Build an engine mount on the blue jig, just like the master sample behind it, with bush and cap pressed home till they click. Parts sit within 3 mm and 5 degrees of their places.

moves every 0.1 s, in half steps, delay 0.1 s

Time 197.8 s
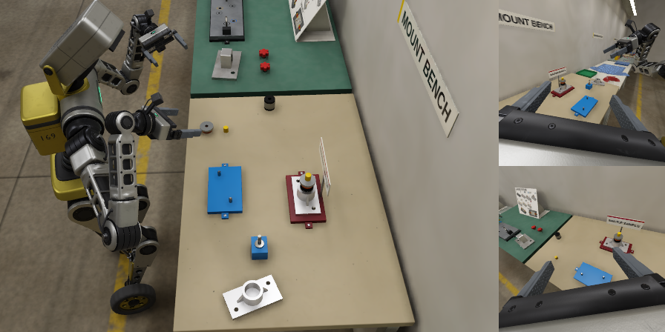C550 R453737489570550551562493422110e413761411 L431744578557507418419519444110e371807620

hold
B501500495
B504500481
B508500464
R502500498 L502500498 B511499450
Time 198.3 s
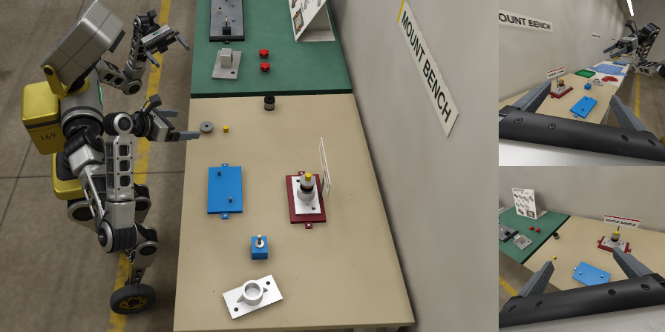C550 R452737485572550548559493420110e411761410 L433744575554507416417519448110e374807620

L502500498 B513499441
R500500498 B514499437
B514500440
B512500449
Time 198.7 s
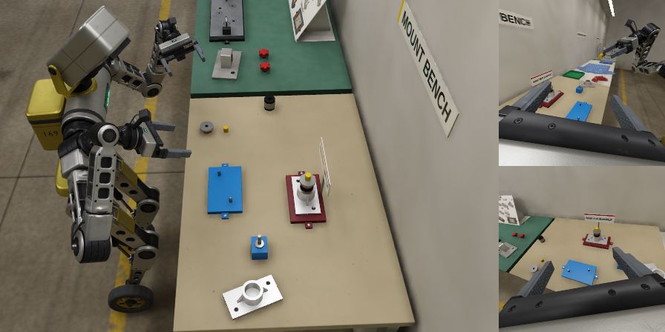C550 R449737468579550535544493410110e395762402 L447744560538507408409519463110e395807615

B508500462
B504499479
hold
R500500502 L500500502
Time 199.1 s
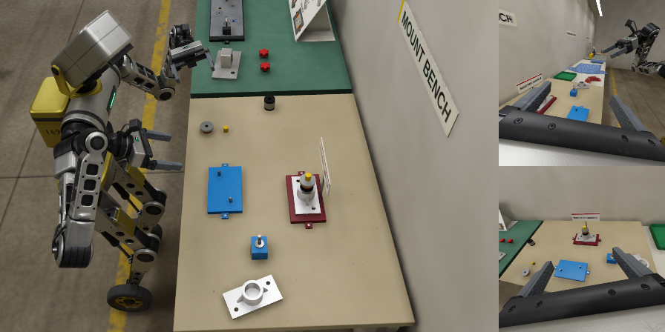C550 R446737460582550527535493406110e384762398 L453744551529507405406519473110e410807610

hold
hold
hold
R509512487502504504500 L511504505502496504500
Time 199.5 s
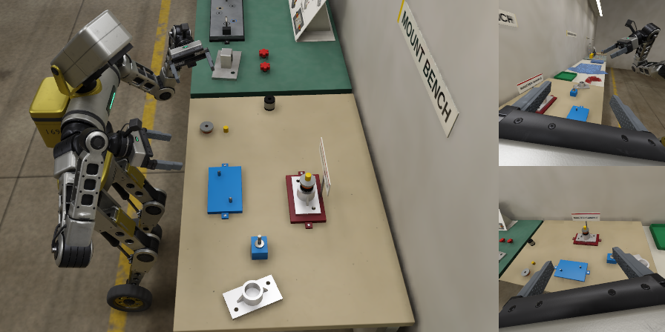C550 R446737460582550527535493407110e384761398 L453744552529507405406519472110e409807610

R519526472505510508497 L521510512505490510496
R530542457507516511500 L532518517506482516500
R537554446508520515495 L540524522508478519500
R542562438508522517500 L545528526510476521500
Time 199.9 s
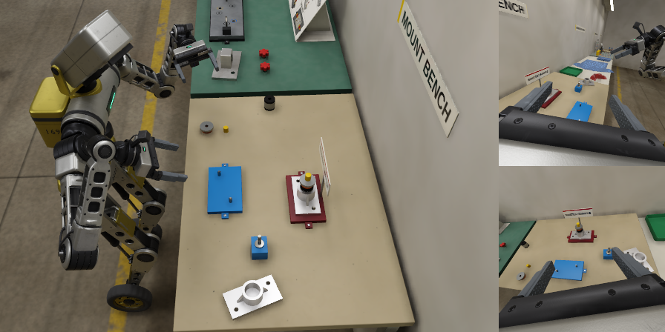C550 R451743453581554522527499404105e386768400 L458747554538513408408511464106e409806612

R544566435508522519497 L547528530510474523495
R542568436508524519500 L547532530510474523500
R542570438506524520500 L547534532510474521497
R542570440506524520500 L546536536510474521500e503488514
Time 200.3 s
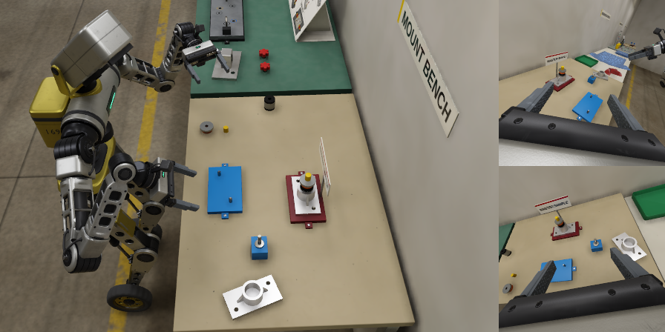C550 R461758439575565513510508401102e384777403 L468754561551527418415499447098e409802618

R542570440506524520496 L544538536510474523497
R542570440504522522500 L544540536510474523500
R543570442504522522497 L542540538512474521496
R545570443504522520500 L540542540512474521500
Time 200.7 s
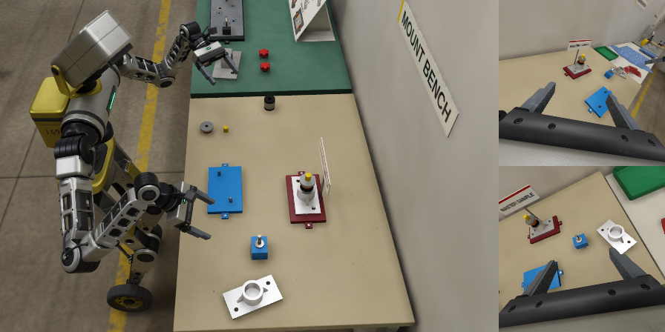C550 R471774426565576503491512401095e383778403 L478762569559543432428490431091e410800621

R545570443502522520500 L538544541510474523497
R545570443502522520500e539500508 L538544541510474521500
R547568445500522520496e550510517 L538546541512474521497
R547568447498522520500 L536546541512472521500
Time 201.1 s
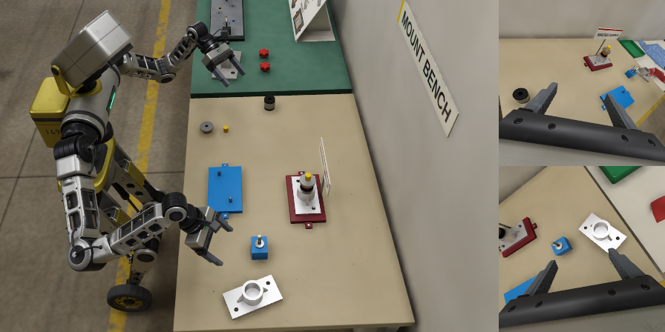C550 R480790414552585495473511404091e388777404 L487772578563558448445486418085e410797624

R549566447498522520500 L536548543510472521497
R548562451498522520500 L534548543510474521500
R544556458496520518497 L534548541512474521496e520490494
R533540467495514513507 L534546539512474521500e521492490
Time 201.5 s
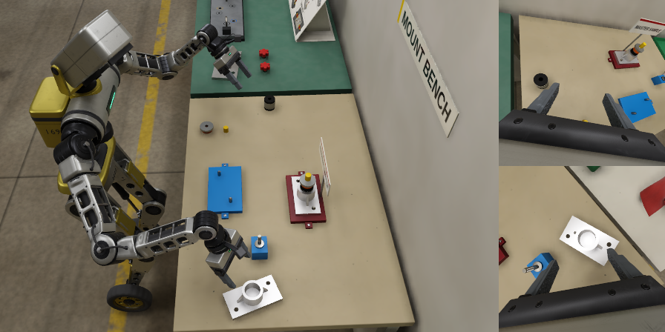C550 R491804403536592487456504410088e402779410 L494782587561572466466485407078e413794625

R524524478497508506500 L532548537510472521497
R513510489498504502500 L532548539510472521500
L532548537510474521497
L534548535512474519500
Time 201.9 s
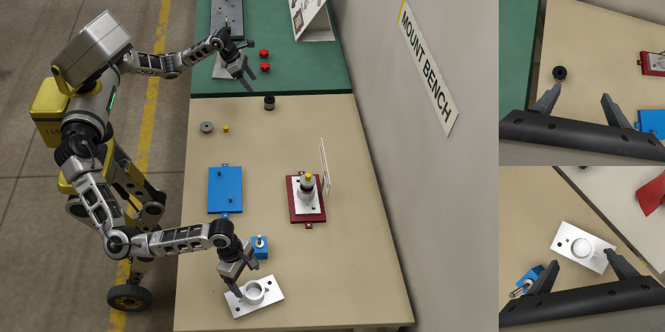C550 R495809399530594483451500413088e409778414 L502793596553583484488489401072e417791623

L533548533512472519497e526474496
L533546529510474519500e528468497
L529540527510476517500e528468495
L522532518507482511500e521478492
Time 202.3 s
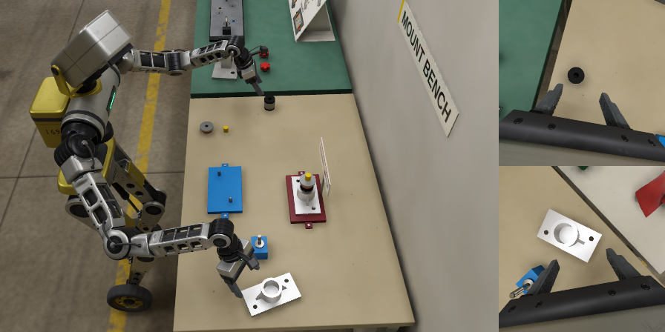C550 R495809399530594483452500413088e409778414 L509804603541591500509497400069e423786622

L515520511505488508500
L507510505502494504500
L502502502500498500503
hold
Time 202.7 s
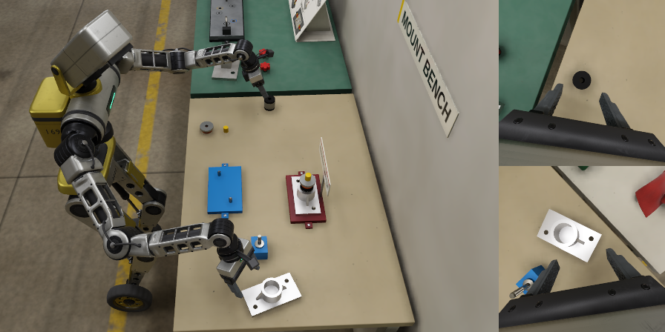C550 R495809399530594483452500413088e409778414 L512807605536593506517500401069e427783620

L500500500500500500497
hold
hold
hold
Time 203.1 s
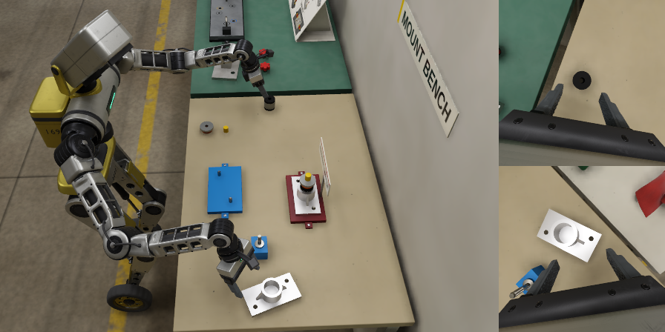C550 R495809399530594483452500413088e409778414 L512807605536593506517500401068e427783620

R516502502498502496500
R537506505495502492500
R553512509493502489500 L500500500
R561520506490502485500
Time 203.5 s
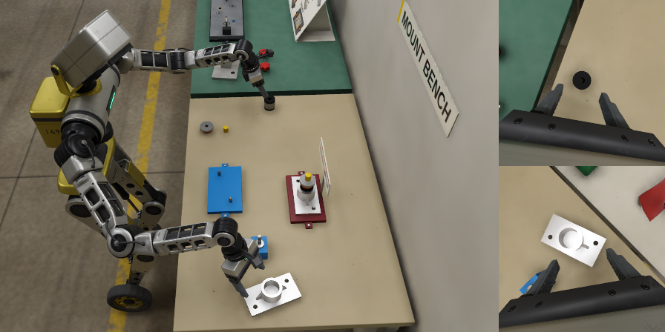C550 R500810400534592481451500413088e412778415 L512807605536593506517500401068e427783620

R550532501
R535542493498502496500
R525546490
R521544490
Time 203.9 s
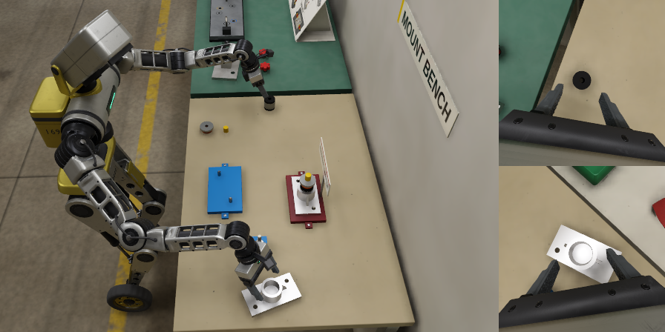C550 R510818399539589477449500414088e418779421 L512807605536593506517500401068e427783620

R515534490
R509524493
hold
R502502500
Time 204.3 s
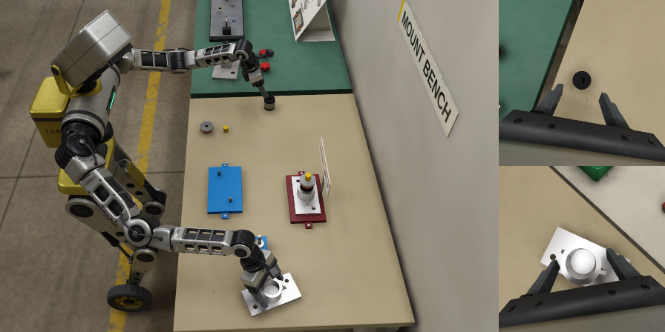C550 R513824398539589477449500414088e421780425 L512807605536593506517500401068e427783620

hold
hold
R500500500500500500460
R500500500500500500460
R500500500500500500460
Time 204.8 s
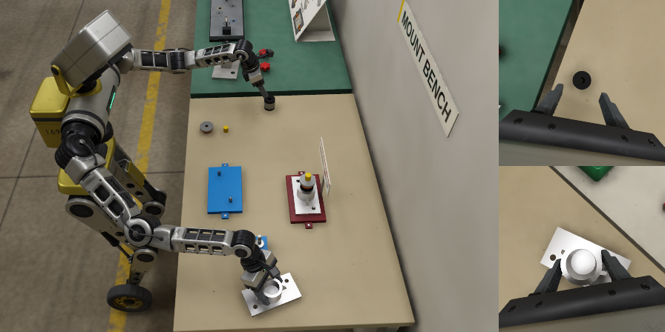C550 R513824398539589477449500414061e421779425 L512807605536593506517500401068e427783620

R500500500500500500490
R500496500500498500490 L502502500
R500480500500496500490 L510518503
R500456504500490500500 L518534504
R497420512500482498500 L525548506
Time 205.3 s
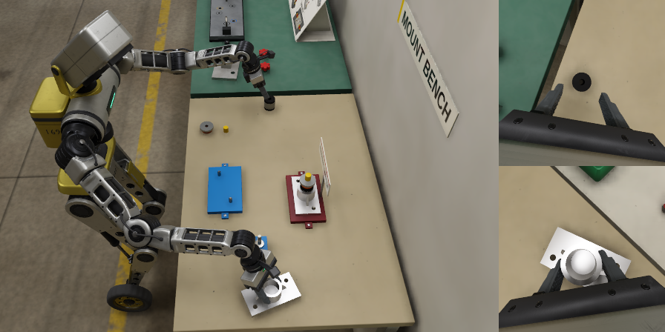C550 R513823398539590478451500413061e421779424 L513810606536593506517500401068e427783619

R490398523500476498500e488484479 L527552505
R480398538500472498500 L520544504
R469412555500470500500 L512528503
R464438564500468500500 L504514502
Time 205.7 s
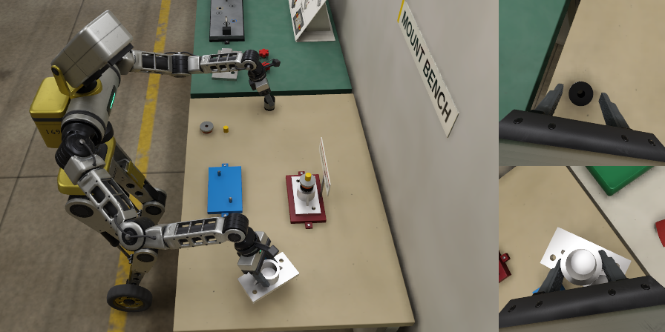C550 R510803404543589486469500405061e419776420 L518820606536593506517500401068e429784616

R464460566500466500500
R461476572500464500500
R456484581502464498500
R448492589502466498500
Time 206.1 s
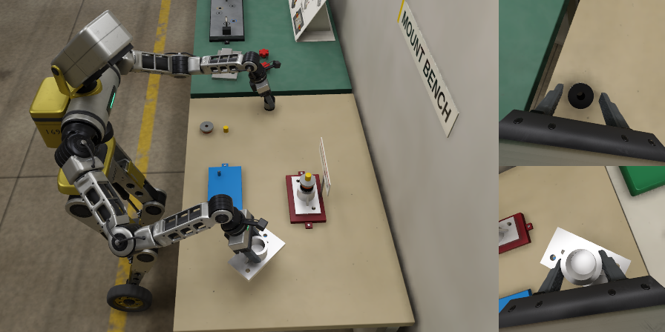C550 R502796419545589497494500400061e413777415 L519821606536593506517500401068e429784615

R445500596500468500500
R445504598500470500500
R443504598500470500500e480522502
R443502598502470500500
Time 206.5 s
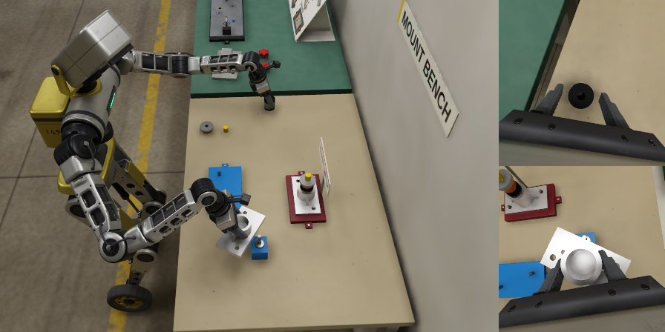C550 R488797442544589509521499402061e405782413 L519821606536593506517500401068e429784615

R443504598502470500500
R445506594500468500500
R448508589500466500500
R455510579502466500500
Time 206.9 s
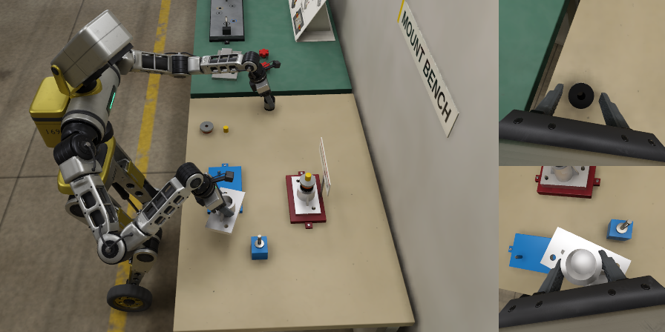C550 R476799462541589519544499410061e403785414 L519821606536593506517500401068e429784615

R461514570502466500500
R460528566502474500500
R460542564500482500500
R472540545500486500500
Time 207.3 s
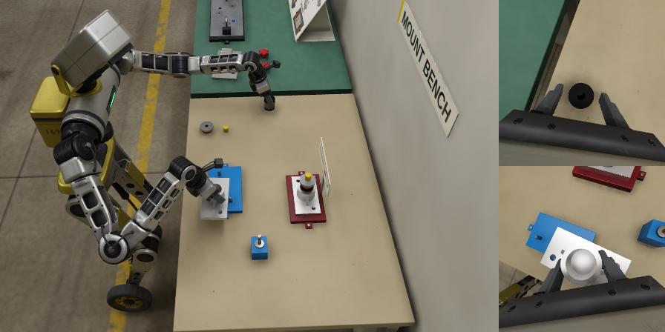C550 R467806477536589527561500421061e402790417 L519821606536593506517500401068e429784615

R488530519502490500500
R496518504500494500500
R498506500500498500500
hold
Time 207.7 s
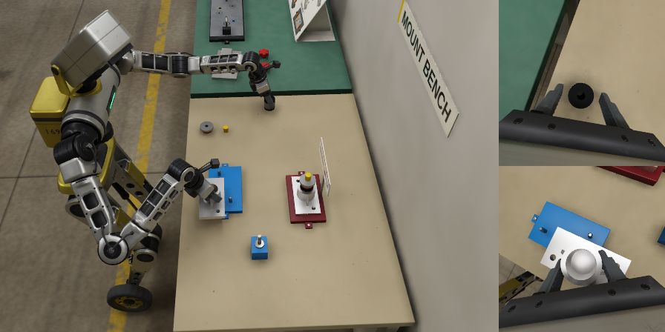C550 R466811480534589529565500424061e400791417 L519821606536593506517500401068e429784615

hold
hold
R510496517
R520498538
R530500561500502500500 L500500502
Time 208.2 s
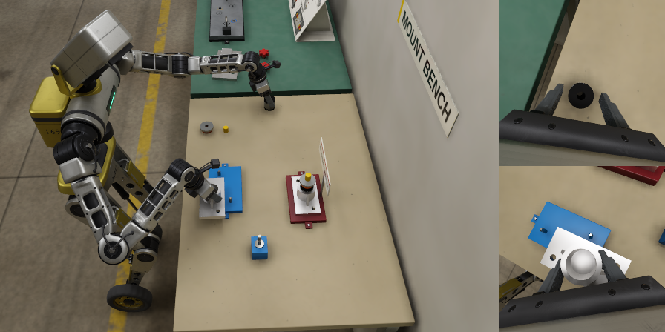C550 R467811481534589529565500424061e401792418 L519821606536593506517500401068e429784615

R537500571e558524565
R532502565500502498500
R525510550
R513518527
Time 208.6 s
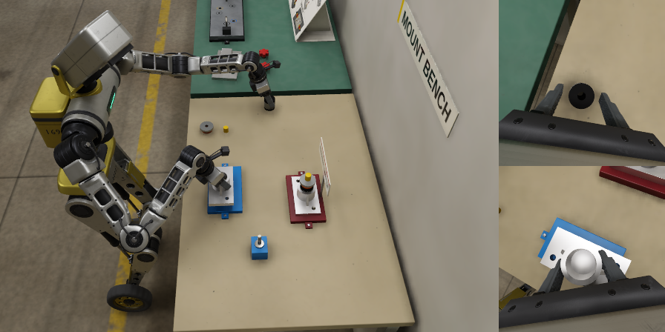C550 R474813495535589529564500423061e413796431 L519821607536593506517500401068e429784615

R503524510
R498528500
R498526498
R500514498
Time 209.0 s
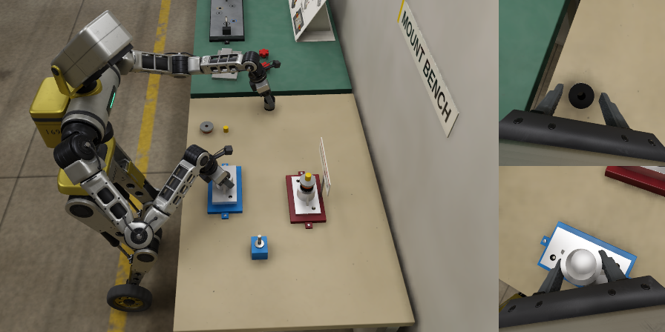C550 R476818499535589529564500423061e413798434 L519821607536593506517500401068e429784615

hold
hold
R500500500500500500523 L500500500500500500460
L500500500500500500460
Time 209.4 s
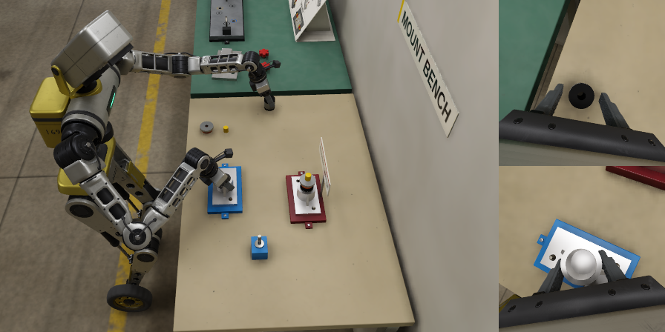C550 R476821499535589529564500423061e412799433 L519821607536593506517500401068e429784615

L500500500500500500460
R498502500 L500500500500500500490
R498498500 L500496500500500500490
R500484500 L500478498500502500490
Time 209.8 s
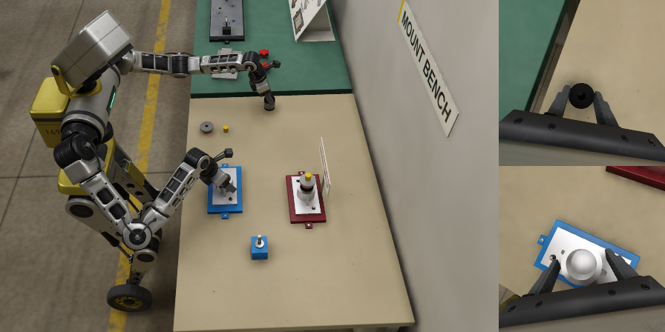C550 R476820499535589529564500423084e412799433 L519821607536593506517500401044e429784615

R500464498 L497456492500504500500
R502446496500506500503 L489440469500508500500
R505440487498512502494 L479434446500512500500
R511448471498518504500 L471444424500518500500
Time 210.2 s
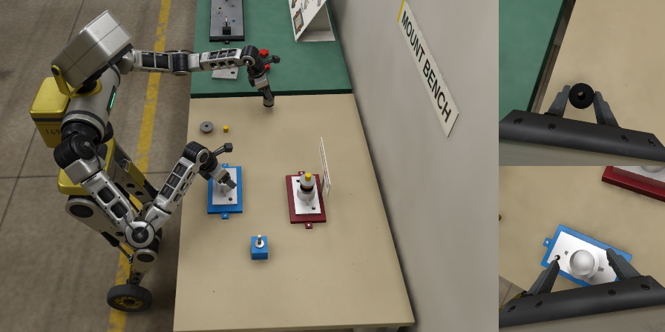C550 R476810498536589527560500420078e416795434 L516809600537593504511500401044e430782616

R517464452500522504495 L463460411498522500500e504498496
R521480444500528504500 L460476401498524500500e503502492
R522490442498532504494 L458486400500524500500e505504485
R528492431498534504500e498480478 L458492398500520500500e509498485
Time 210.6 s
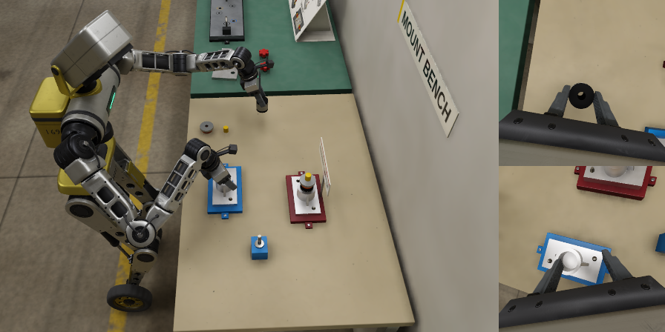C550 R480804488538590520545501411067e417793432 L509803582537593498496500400044e431782615

R531492421498534504495e497470466 L458492398500518500500e512498479
R532492415498534504500 L458492398498518502500e515500468
R532490415498534504494 L458494398498518502500e519492470
R530490417498534504500 L460492397500516500500e521490466
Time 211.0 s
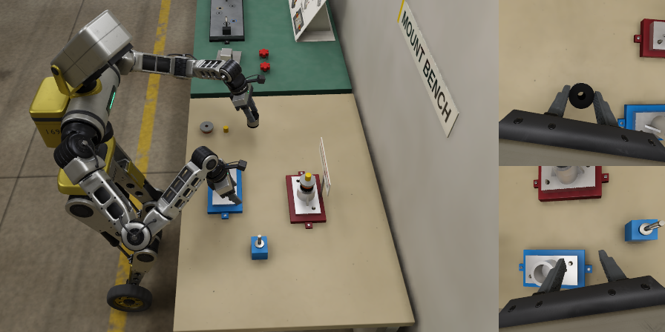C550 R487803470538592509521501402056e417787426 L500802560536593493482500402044e433782610

R530492417498532504495 L458492398500516500500e520494456
R532492417498532504500 L458492398500518500500e520486456
R530492417498534504495 L458494400500518500500e520484454
R527490421498532504500 L458492400498518500500
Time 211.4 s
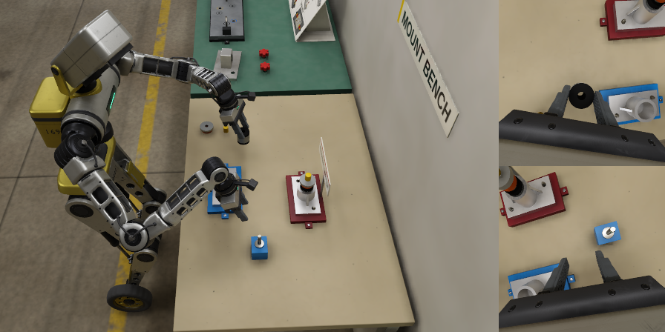C550 R494801452536593499496501400046e417783423 L491800537535593489469500405044e438779601

R525492429498528504500 L458492400498518500500
R519494448498522502500 L458492400500516500500
R511498467500514502500 L458494400500516500500e516474436
R506498483500506500500e501486492 L461494405500518500500
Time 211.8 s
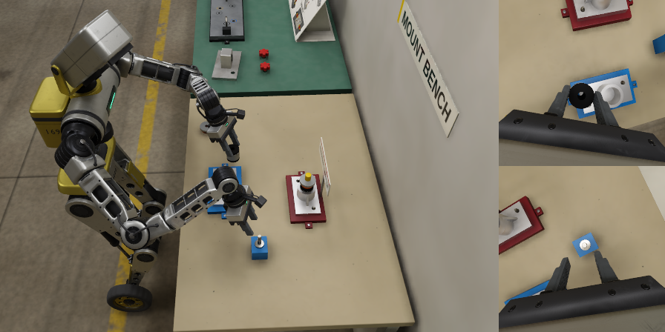C550 R499799439532594492477500403046e419779422 L482799514533593484457500410044e441777587

R501498494500502500503e499490492 L466496417498518500500
L474504438498514500500
R500500502500500500495 L484512463
L492514485500502500500
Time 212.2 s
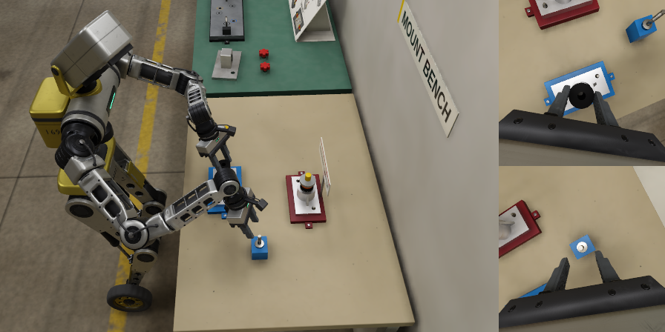C550 R499799437532594492475500403049e419778421 L476799498531593480447500415044e443774575

L498510496
R500500500500500500505 L500506500
L500504500
hold
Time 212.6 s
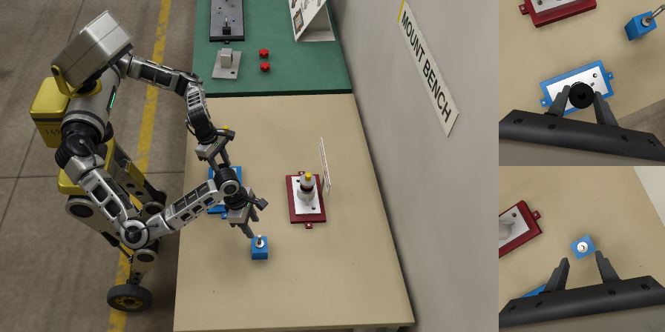C550 R499799437532594492475500403044e419778422 L475802497531593480447500415044e442775574

L500502500
hold
hold
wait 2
L502506502
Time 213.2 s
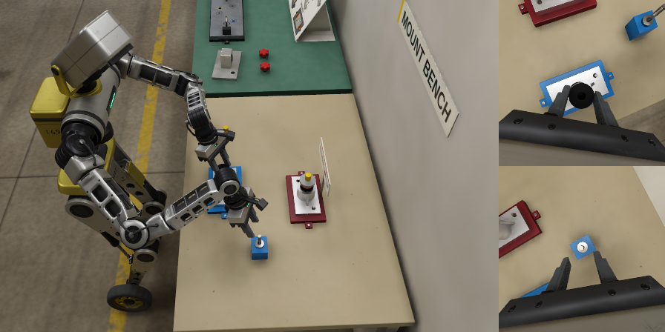C550 R499799437532594492475500403044e419778422 L475802497531593480447500415044e442775574

L502516502
L502526500
L500532500
L500538500
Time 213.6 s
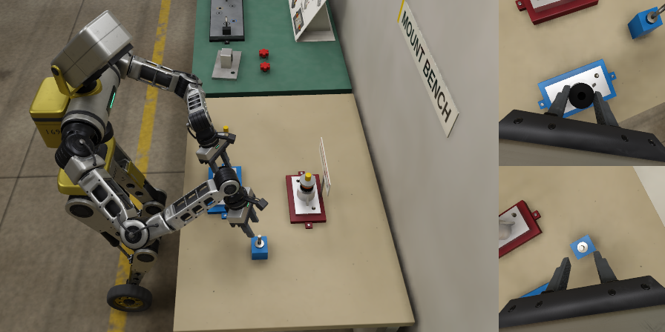C550 R499799437532594492475500403044e419778422 L475806497531593480447500415044e442777575

R500502500500500500495 L500538500
R504514500 L500532500
R508530497498500498494 L500524500
R514544497 L500522500
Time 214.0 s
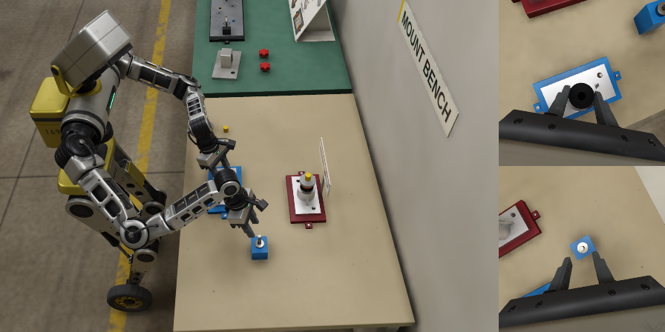C550 R500802437533594491475500403036e419779422 L475812497532593480447500415044e440780576

R518550494
R520550494 L498514500
R518546496 L498506500
R514534497 L500498500
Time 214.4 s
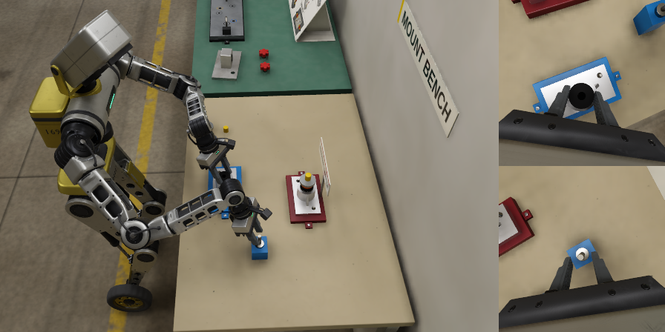C550 R503812436533594491475499403036e419781423 L475812497532592480447500415044e440780576

R508522497 L500492500
R504510498 L500490500
R500504500
hold
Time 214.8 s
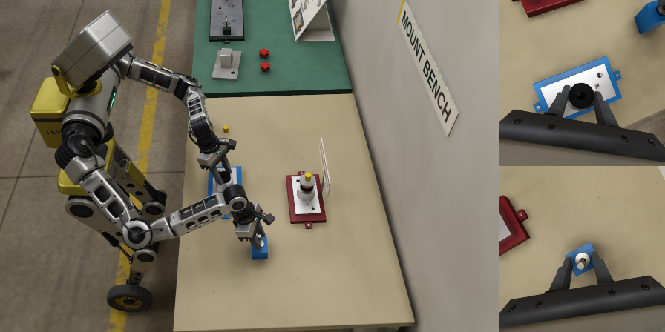C550 R505816436533594491475499403036e419783424 L476812497531593480447500415044e441779576

hold
L498492500
R500498500500500500464 L498494500
L500500500
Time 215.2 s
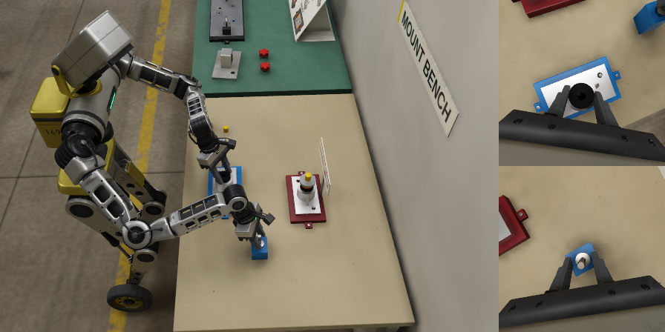C550 R505816436533594491475499403036e419783424 L475812497531593480447500415044e441779575

L500504500500500500519
L498502500
hold
hold
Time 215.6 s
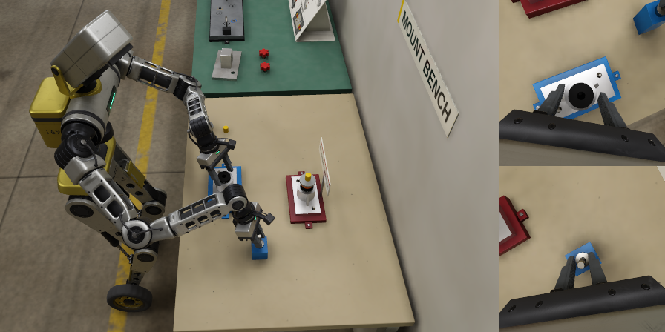C550 R505816436533594491475499403012e419782424 L475812497531593480447500415063e441779575

R500498500 L500500502
R500482500 L500484502
R500458500 L499464506500498500500
R498436502500498500500 L491462527500494500505
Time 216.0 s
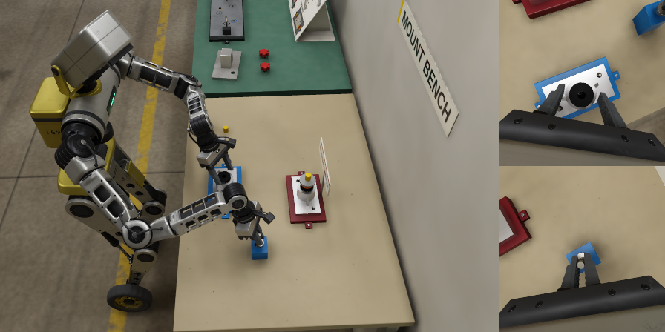C550 R505813436533594491475499403011e419782424 L475809498531593480447500415063e441779576

R495424511500494500500 L483472554500490502504
R486432538500490500500 L477490579500484502500
R472446563500486500500 L471506595502480504500e494506583
R464466582500482500500e504496502 L468516602502480504500e487504592
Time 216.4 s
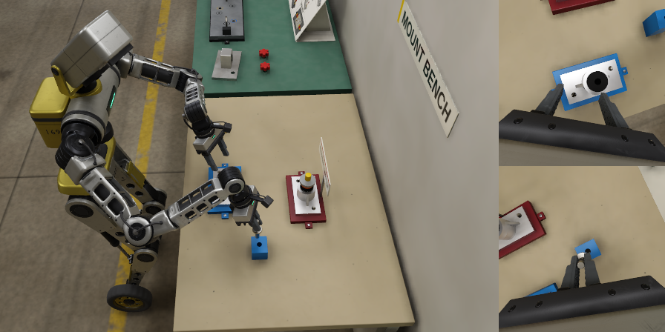C550 R501797444534594493482500402011e422777424 L470805514532593484457499410067e441779589

R459480592500480502500e504492500 L468518602502482504504
R457488597502480502500e506486497 L468520602500484504500e473504595
R457490597502482500500e510484501 L468520604500484504500e467490600
R455490597500484500500e515478505 L468518604502484504500e459490596
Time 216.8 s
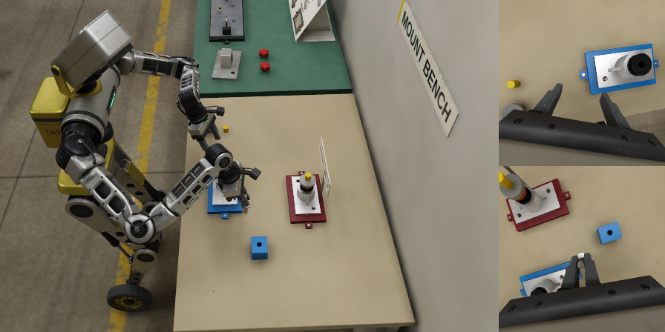C550 R492794464534594498496500400011e423774424 L463809536532594489469499405071e435779610

R455490599500484502500e521470508 L466518602502484504503
R457490597502482502500e525470514 L468518602502484504500
R457490597502482502500e528474521 L468518602502484502500
R458492588502482500500e529472525 L469518597502484502500
